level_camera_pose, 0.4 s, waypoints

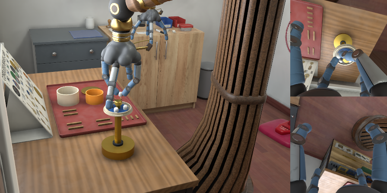R 48 521 2017, 0 100 0, 9 0 -100, 195, tips 0 -110 179, 109 0 179, 0 109 179, -109 0 179. L -66 455 1022, -1 100 0, 98 1 -21, 9, tips 0 15 179, 127 0 171, 0 -14 179, -127 0 171. Base. Camera 681, 2 42 91, 100 -4 0
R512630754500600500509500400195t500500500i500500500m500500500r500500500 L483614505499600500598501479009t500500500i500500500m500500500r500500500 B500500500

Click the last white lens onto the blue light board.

L484616503500600500598500480000t500496498m500506497
